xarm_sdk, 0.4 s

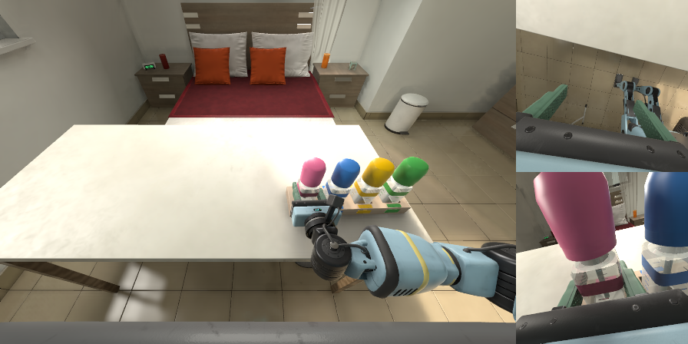R 522 -139 71, 98 3 -17, 3 -100 0, 51. L 277 398 308, 0 0 -100, 0 -100 0, 110. Base. Head 0 49. Camera 202 0 499, 66 0 -75, 0 -100 0
right.set_servo_cartesian([522.0, -139.0, 71.3, 179.2, -80.0, 2.8])
right.set_gripper_position(396)
left.set_servo_cartesian([276.9, 397.6, 307.8, -180.0, 0.0, 0.0])
left.set_gripper_position(850)
base.move(0.0, 0.0, 0.0)
head.move(0.1, 48.6)

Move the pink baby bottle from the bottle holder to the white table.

right.set_servo_cartesian([522.0, -139.1, 83.2, 179.0, -80.1, 2.9])
right.set_gripper_position(308)
left.set_servo_cartesian([276.8, 397.6, 307.8, -180.0, 0.0, 0.0])
base.move(-0.1, -0.1, 0.0)
